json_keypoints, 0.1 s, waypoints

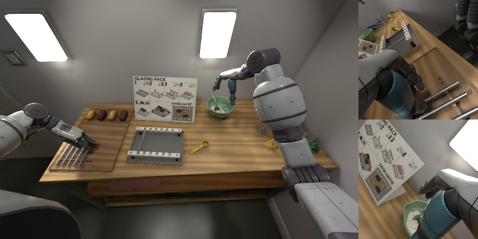R 741 -121 282, 0 0 -100, 82 57 0, 119, tips 21 -14 152, 30 130 154, 6 130 155. L 425 609 69, 0 -1 -100, -14 99 -1, 18, tips 21 -39 153, 33 -78 155, 9 -77 154. Base. Camera 109 14 726, 67 11 -73, 17 -99 0
{"right": {"points": [740.8, -121.1, 401.8, 683.8, -160.6, 281.7, 797.8, -81.1, 281.8], "thumb": [21.3, -13.5, 151.9], "index": [29.9, 129.6, 153.6], "middle": [5.8, 130.3, 154.5]}, "left": {"points": [424.4, 609.8, 189.3, 422.2, 628.0, 69.2, 427.6, 590.0, 69.5], "thumb": [21.3, -38.6, 153.0], "index": [33.1, -77.7, 154.7], "middle": [9.1, -77.1, 154.3]}, "base": [0.0, 0.0, 0.000]}

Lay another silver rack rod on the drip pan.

{"right": {"points": [740.5, -121.9, 401.5, 683.5, -161.2, 281.3, 798.0, -82.4, 281.6], "thumb": [21.3, -13.4, 152.0], "index": [30.0, 129.5, 153.6], "middle": [5.7, 130.2, 154.5]}, "left": {"points": [424.9, 607.7, 184.8, 422.5, 626.3, 64.8, 427.7, 589.4, 64.7], "thumb": [21.7, -39.9, 152.8], "index": [33.1, -77.2, 154.7], "middle": [9.1, -77.0, 154.3]}, "base": [-0.8, -0.6, 0.000]}
